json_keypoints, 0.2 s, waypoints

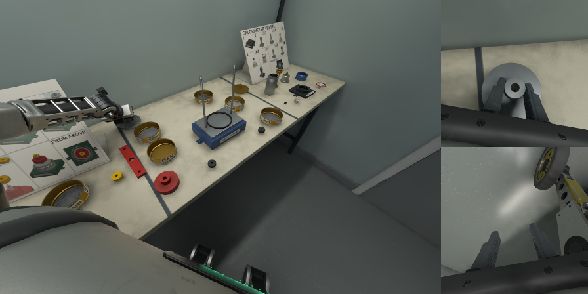R 94 -328 488, 18 10 -98, -50 87 0, 50. L 495 626 831, 52 41 -75, 62 -79 0, 31. Base. Camera 114 26 1272, 61 21 -76, 33 -94 0
{"right": {"points": [72.8, -340.3, 605.4, 111.9, -358.1, 488.0, 76.8, -297.4, 488.1]}, "left": {"points": [432.8, 576.8, 920.8, 511.1, 606.3, 831.1, 479.6, 646.4, 831.3]}, "base": [0.0, 0.0, 0.000]}

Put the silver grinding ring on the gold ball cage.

{"right": {"points": [71.6, -341.3, 605.1, 111.7, -358.3, 487.9, 76.7, -297.6, 488.0]}, "left": {"points": [431.8, 574.9, 960.7, 508.4, 608.2, 872.1, 483.5, 640.6, 872.1]}, "base": [-0.6, 0.0, 0.000]}
